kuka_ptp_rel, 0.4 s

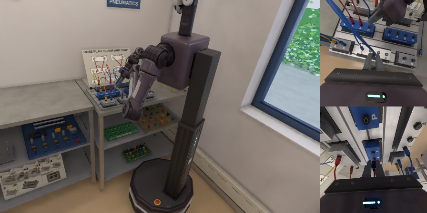R joints 40 25 -46 92 -69 -29 55, 516 16 949, 22 53 -82, -92 39 0, 13. L joints 3 23 -41 133 -60 -91 96, 359 32 977, 56 -11 -82, -20 -98 0, 11. Torso joints 814. Base. Camera -458 1032 1612, 43 -75 -51, -82 -56 14

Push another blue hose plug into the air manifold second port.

R: PTP_REL {A1 -0.32, A2 0.01, A3 -0.21, A4 -0.41, A5 0.70, A6 0.03, A7 -0.75}
R: GRIP(0.4)
L: PTP_REL {A1 0.15, A2 0.14, A3 -0.21, A4 -0.04, A5 -0.02, A6 0.05, A7 0.26}
L: GRIP(0.0)
